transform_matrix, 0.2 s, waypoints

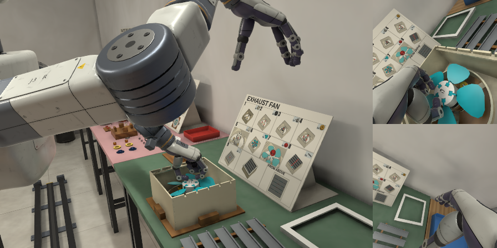R 623 -123 1260, 0 0 -100, 100 0 0, 96, tips 15 -12 123, 21 106 124, 4 106 125, -13 107 122, -28 104 102. L 494 143 879, 9 -1 -100, -96 25 -9, 9, tips 17 -30 107, 18 -64 108, 7 -44 73, -10 -40 65, -22 -40 56. Base. Camera 353 -762 1346, 14 95 -29, 98 -17 -8
right matrix: 0.000 1.000 0.000 0.623 1.000 0.000 0.000 -0.123 0.000 0.000 -1.000 1.260; gripper: 0.096; thumb: 0.015 -0.012 0.123; index: 0.021 0.106 0.124; middle: 0.004 0.106 0.125; ring: -0.013 0.107 0.122; little: -0.028 0.104 0.102
left matrix: -0.248 -0.965 0.087 0.494 -0.969 0.248 -0.013 0.143 -0.009 -0.087 -0.996 0.879; gripper: 0.009; thumb: 0.017 -0.030 0.107; index: 0.018 -0.064 0.108; middle: 0.007 -0.044 0.073; ring: -0.010 -0.040 0.065; little: -0.022 -0.040 0.056
base: 0.000 0.000 0.000

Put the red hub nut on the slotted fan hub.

right matrix: 0.000 1.000 0.000 0.622 1.000 0.000 0.001 -0.123 0.001 0.000 -1.000 1.260
left matrix: -0.249 -0.967 0.061 0.492 -0.969 0.249 -0.006 0.143 -0.010 -0.061 -0.998 0.888; thumb: 0.017 -0.030 0.106; middle: 0.007 -0.043 0.074; little: -0.021 -0.040 0.058
